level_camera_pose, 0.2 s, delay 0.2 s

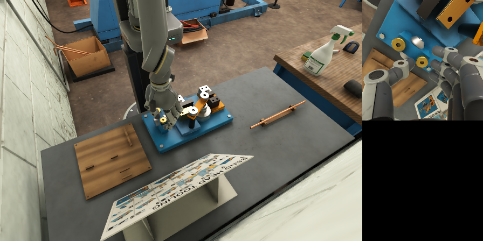R -59 595 449, 0 100 0, 90 0 -43, 32, tips 0 -28 176, 30 26 178, 0 27 178, -30 26 178. Base. Camera 729, 2 81 59, 100 -2 0
R485649362500600500590500457032t500500500i500500500m500500500r500500500 B500500500

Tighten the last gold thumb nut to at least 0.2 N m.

R485650362500600500599500514032t500499500
